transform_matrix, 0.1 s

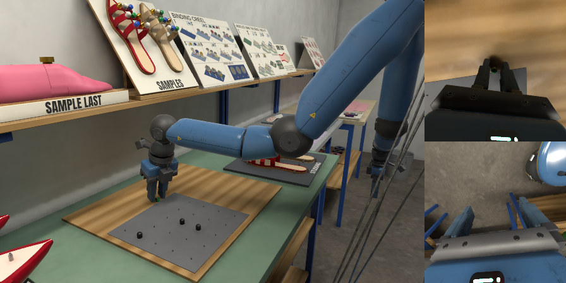R 102 -539 646, 0 0 -100, 0 100 0, 94. L 642 315 848, 28 -9 -96, -31 -95 0, 25. Base. Camera 82 894 1243, 51 -81 -28, -85 -53 0
right matrix: -1.000 0.000 -0.001 0.102 0.000 1.000 0.000 -0.539 0.001 0.000 -1.000 0.646; gripper: 0.094
left matrix: 0.910 -0.307 0.277 0.642 -0.294 -0.952 -0.088 0.315 0.291 -0.001 -0.957 0.848; gripper: 0.025
base: 0.000 0.000 0.000

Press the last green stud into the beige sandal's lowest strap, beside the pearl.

right matrix: -1.000 0.000 0.000 0.101 0.000 1.000 0.000 -0.538 0.000 0.000 -1.000 0.647
left matrix: 0.911 -0.307 0.274 0.642 -0.295 -0.952 -0.088 0.315 0.288 -0.001 -0.958 0.847
